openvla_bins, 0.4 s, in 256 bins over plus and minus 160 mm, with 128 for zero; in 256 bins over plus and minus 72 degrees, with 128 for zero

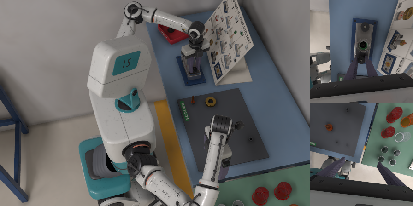R 228 224 1376, 4 59 81, 32 76 -57, 128. L 198 -174 1799, 5 59 81, 90 -38 23, 28. Base. Camera 1425, -4 -59 -81

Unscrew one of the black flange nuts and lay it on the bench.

128 128 128 128 128 128 255 128 128 128 127 115 111 86 128 128 128
